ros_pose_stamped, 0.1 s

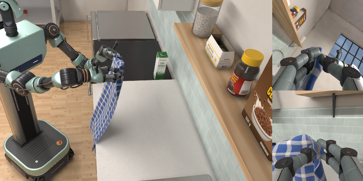R 771 72 1401, 49 86 -15, 87 -49 0, 0, tips 0 -8 146, 12 6 148, -12 5 147. L 648 198 1368, 72 -49 50, -70 -51 51, 0, tips 0 7 146, 12 -3 148, -12 -4 146. Camera 1348 -702 2194, -38 62 -68, 80 59 9
right_pose: {position: {x: 0.7712, y: 0.0717, z: 1.4013}, orientation: {x: -0.654, y: -0.381, z: -0.564, w: 0.330}}
right_gripper: {position: 0.0000}
right_thumb: {thumb_x: 0.0000, thumb_y: -0.0076, thumb_z: 0.1459}
right_index: {index_x: 0.0115, index_y: 0.0060, index_z: 0.1476}
right_middle: {middle_x: -0.0115, middle_y: 0.0052, middle_z: 0.1472}
left_pose: {position: {x: 0.6484, y: 0.1983, z: 1.3678}, orientation: {x: 0.502, y: 0.007, z: 0.708, w: 0.497}}
left_gripper: {position: 0.0000}
left_thumb: {thumb_x: 0.0000, thumb_y: 0.0075, thumb_z: 0.1457}
left_index: {index_x: 0.0115, index_y: -0.0034, index_z: 0.1477}
left_middle: {middle_x: -0.0115, middle_y: -0.0037, middle_z: 0.1458}

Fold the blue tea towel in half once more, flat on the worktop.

right_pose: {position: {x: 0.7726, y: 0.0729, z: 1.4251}, orientation: {x: -0.639, y: -0.359, z: -0.594, w: 0.332}}
right_thumb: {thumb_x: 0.0000, thumb_y: 0.0110, thumb_z: 0.1363}
right_index: {index_x: 0.0115, index_y: -0.0098, index_z: 0.1401}
right_middle: {middle_x: -0.0115, middle_y: -0.0099, middle_z: 0.1401}
left_pose: {position: {x: 0.6500, y: 0.1993, z: 1.3914}, orientation: {x: 0.501, y: 0.005, z: 0.707, w: 0.499}}
left_thumb: {thumb_x: 0.0000, thumb_y: -0.0106, thumb_z: 0.1364}
left_index: {index_x: 0.0115, index_y: 0.0123, index_z: 0.1397}
left_middle: {middle_x: -0.0115, middle_y: 0.0077, middle_z: 0.1399}
